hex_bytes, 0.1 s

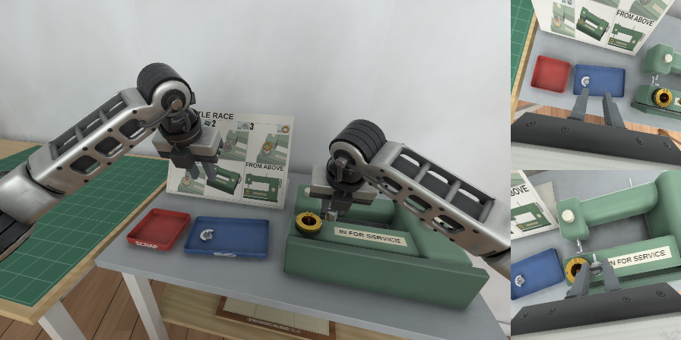R 170 332 412, 10 90 43, 97 0 -23, 23. L -112 262 439, 9 91 40, 98 0 -21, 26. Camera 497, 0 50 87, 100 0 0

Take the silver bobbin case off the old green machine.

7D586B857804808801FFF8007FF800800800800C27
